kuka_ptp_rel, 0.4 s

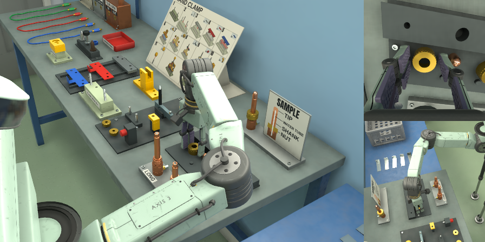R joints 0 103 -86 82 -77 95 -118, 653 386 889, 0 0 -100, 36 -93 0, 45. Torso joints 590. Base. Camera 283 -483 1633, 29 77 -57, 94 -35 1

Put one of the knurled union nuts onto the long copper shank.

GRIP(5.3)
